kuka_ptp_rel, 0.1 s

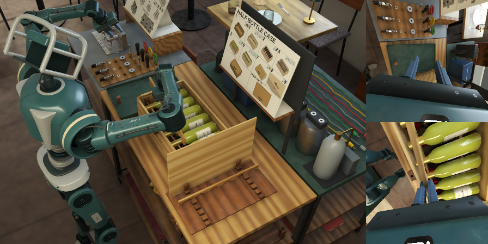R joints 108 34 -105 101 -75 81 -14, 455 -122 261, 0 4 -100, 97 -22 -1, 7. L joints 126 70 -105 112 82 -84 -72, 488 355 390, 52 11 -84, 80 -41 44, 40. Torso joints 509. Base. Camera -239 -1199 1483, 41 56 -72, 81 -59 0

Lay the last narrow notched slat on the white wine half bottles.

R: PTP_REL {A1 -0.96, A2 0.06, A3 -0.08, A4 0.28, A5 -0.57, A6 -0.92, A7 -1.13}
R: GRIP(0.0)
